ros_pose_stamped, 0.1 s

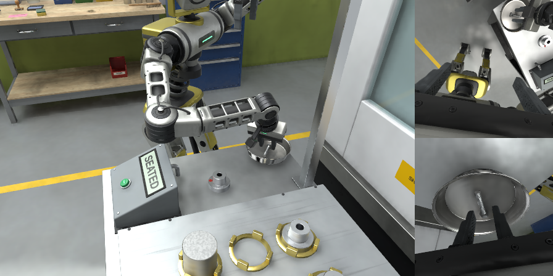R 432 -167 45, -2 42 -91, -100 -4 0, 30. L 275 -48 396, 0 0 -100, 0 -100 0, 110. Camera 659 -1003 677, -39 71 -58, 88 48 0
right_pose: {position: {x: 0.4323, y: -0.1668, z: 0.0452}, orientation: {x: -0.705, y: 0.676, z: 0.153, w: 0.148}}
right_gripper: {position: 0.0304}
left_pose: {position: {x: 0.2754, y: -0.0481, z: 0.3963}, orientation: {x: 1.000, y: 0.001, z: 0.000, w: 0.001}}
left_gripper: {position: 0.1100}

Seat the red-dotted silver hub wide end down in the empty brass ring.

right_pose: {position: {x: 0.4275, y: -0.1807, z: 0.0686}, orientation: {x: -0.728, y: 0.666, z: 0.112, w: 0.115}}
left_pose: {position: {x: 0.2753, y: -0.0481, z: 0.3963}, orientation: {x: 1.000, y: 0.001, z: 0.000, w: 0.001}}
